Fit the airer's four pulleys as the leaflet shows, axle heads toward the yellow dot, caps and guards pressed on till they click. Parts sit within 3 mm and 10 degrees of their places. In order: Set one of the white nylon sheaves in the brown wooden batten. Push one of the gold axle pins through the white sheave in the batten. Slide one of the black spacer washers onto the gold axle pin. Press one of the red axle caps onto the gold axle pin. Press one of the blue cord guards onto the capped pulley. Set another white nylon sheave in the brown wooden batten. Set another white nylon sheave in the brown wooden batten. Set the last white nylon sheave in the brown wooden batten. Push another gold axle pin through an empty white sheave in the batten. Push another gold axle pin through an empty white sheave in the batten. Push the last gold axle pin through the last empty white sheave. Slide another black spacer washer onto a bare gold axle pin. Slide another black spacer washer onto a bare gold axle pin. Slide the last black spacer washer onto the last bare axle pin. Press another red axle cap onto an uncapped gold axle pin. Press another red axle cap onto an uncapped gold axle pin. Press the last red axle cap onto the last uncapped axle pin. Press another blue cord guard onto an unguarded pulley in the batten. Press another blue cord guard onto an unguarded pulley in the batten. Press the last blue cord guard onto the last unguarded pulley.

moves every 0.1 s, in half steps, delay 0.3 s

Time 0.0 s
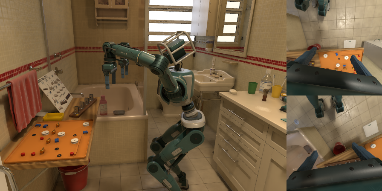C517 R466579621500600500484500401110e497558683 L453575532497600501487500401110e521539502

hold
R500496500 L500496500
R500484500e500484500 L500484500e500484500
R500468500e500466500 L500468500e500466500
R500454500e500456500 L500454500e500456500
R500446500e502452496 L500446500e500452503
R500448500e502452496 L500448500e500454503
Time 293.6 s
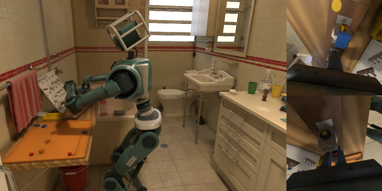C517 R384637618492582443599500486017e454589684 L381636604506590543401501510000e407597511

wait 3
R499500496500498500500
R496500490
R496502490
R498502491
hold
hold
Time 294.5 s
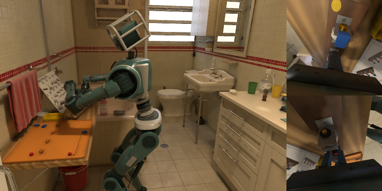C517 R384637617493582443599500487017e453590683 L381636604506590543401501510000e407597511

hold
R499500493 L500500506
R498500486 L500500508
R500502482 L501498510
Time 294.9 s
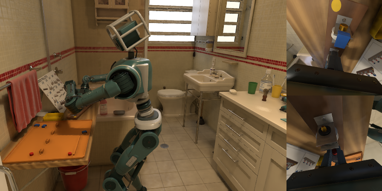C517 R384637616493582443599500487017e453590683 L381636604506590543401501510000e407597511

R498502477 L504498510
hold
hold
hold
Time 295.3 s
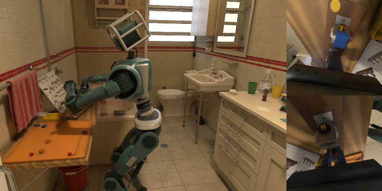C517 R383637615493583444599500487017e452590682 L380636603505591542400501510000e407597512

R499502490 L505496509
R501502499 L504496504
R503502503 L501498499
R501502504 L499500496
L499502496
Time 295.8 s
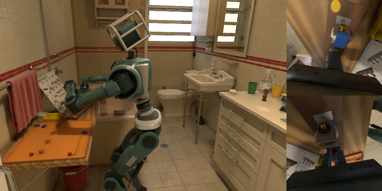C517 R383637615493583444599500487017e452590682 L380636603505591542401501510000e407597512

R500502503
hold
hold
R500502506
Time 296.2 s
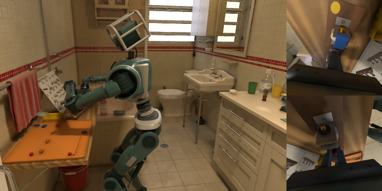C517 R384637615493582443599500487017e452590683 L380636603506590543401501510000e407597511

R501500507
hold
hold
R501500507
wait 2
R501500507501500499515 L499486496
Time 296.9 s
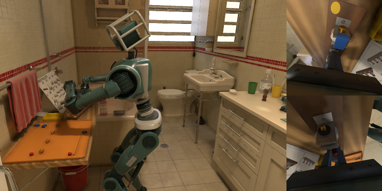C517 R384637615493582443599500487017e453590683 L380636603506590543401501510000e407597511

R501498507 L498468489
R502486511 L498442483
R501468510 L497426473
R498444507503498500500 L500438441500496500500e487478444
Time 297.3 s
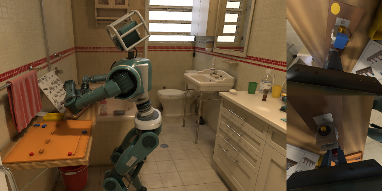C517 R384637616493582443599499487023e453590683 L380634602506590543401501510000e407597510

R497428500507496499500 L506466408500494500500e496494412
R485440489517490498500 L506484390500492500500
R474466480527484497500 L503490387499492499500
R467482478531482499505 L505494386499494499500
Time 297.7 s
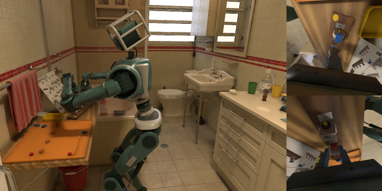C517 R384629618494583444599500488032e453587684 L380621593504590543400501508000e404592504

R469486480533482500500 L508496386500494497500
R470490481534482502500 L508494386499492499500
R470494481534482502497 L506494387499492499500
R469494480532482503500 L507492389500492500500
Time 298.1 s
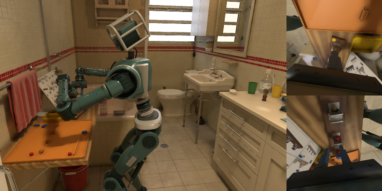C517 R378621614500592461600500499036e441586678 L381618569502590544400501503000e407594482

R470492479531482504500 L506492390500494500500
R471492477532482506500 L503492393499494499500
R471494477532484506500 L500492398499494499500
R473494479531484507500e457470452 L501494421500494500500
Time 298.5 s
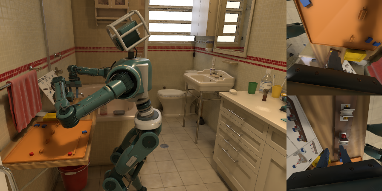C517 R372620610502599485599500513034e427583668 L383617544499590544400501497000e416593461

R474492480529484509500e464460460 L504498451
R480492486522488507500e475462472 L503500476
R486496491512492505500e484472482
R493498495505496503500e495486494
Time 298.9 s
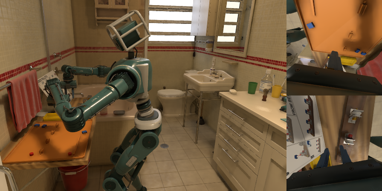C517 R366618605498600508597500525034e416578657 L383615525497590544400500493000e428589446

Re497500494
hold
hold
hold
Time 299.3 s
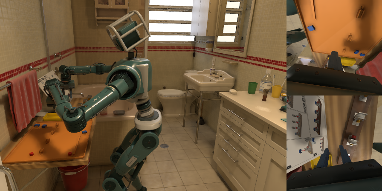C517 R364617603494598517595501530034e413572653 L383615523498590543400501493000e430589444

hold
B500500502
B500500509
B500500520
B500500531
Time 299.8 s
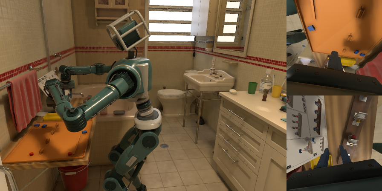C517 R364618603494598517595501530034e413573652 L383615524498590543400501493000e430589444

B500500541
B500500550
B500499558
B500499565
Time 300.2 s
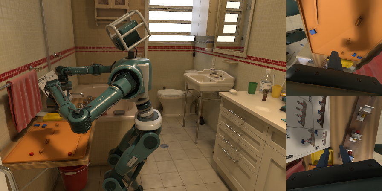C517 R361618595493598516593501537034e408573648 L386615516495590543401501486000e436589441

B500499571
B500500576
B500500579
B500500581
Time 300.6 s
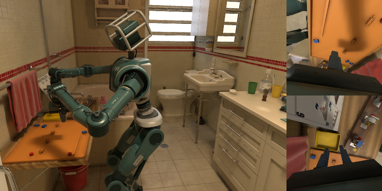C517 R356618571490598515585501552034e394573633 L395615499487590541405501469000e456589434

B500499581
B500499580
B500500576
B500500573
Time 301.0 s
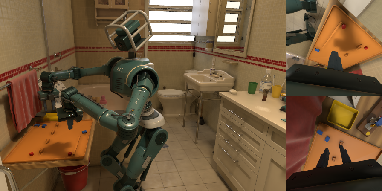C517 R357618539487598512570501571034e379573609 L412615478477590537415501447000e486589429

B500500568
B500499562
B500499554
B500500545
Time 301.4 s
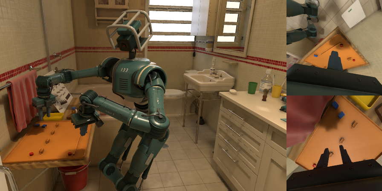C517 R365618510485598509553501585034e370573582 L432615462470590531429501429000e516589432

B500500534
B500500525
B500500515
hold
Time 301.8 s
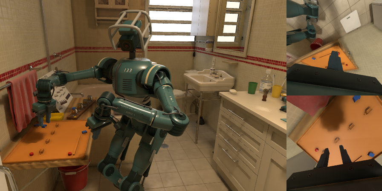C517 R373618492483598506539501592034e368573562 L447615455465590526441501419000e536589438

hold
hold
hold
hold
